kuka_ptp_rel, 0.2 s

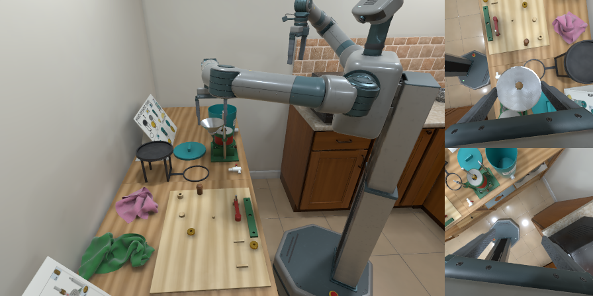R joints 121 55 -79 126 -53 108 -91, 396 -274 514, 0 0 -100, -19 -98 0, 128. L joints 97 27 -98 84 -84 96 -3, 659 181 277, -9 15 -98, 86 51 0, 116. Torso joints 845. Base. Camera 93 1114 771, 41 -76 -51, -88 -47 -1

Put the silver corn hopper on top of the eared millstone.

L: PTP_REL {A1 1.09, A2 -5.38, A3 1.18, A4 -4.56, A5 1.46, A6 1.74, A7 0.92}
L: GRIP(106.2)
